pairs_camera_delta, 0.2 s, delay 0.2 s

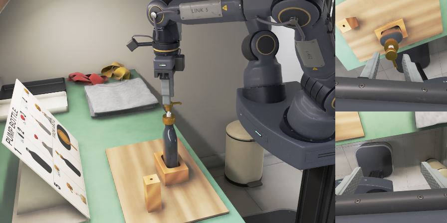R 22 -276 1242, 4 90 43, -22 -41 88, 110. L 2 -41 949, 4 90 43, 17 -43 89, 42. Base. Camera 633, -4 -90 -43

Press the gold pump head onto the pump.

R: position x=+0 y=+0 z=+0 rotation rx=+0.0 ry=+0.0 rz=+0.1 | L: position x=-1 y=-55 z=-26 | base forward=+0 left=+0 turn_left=+0.0
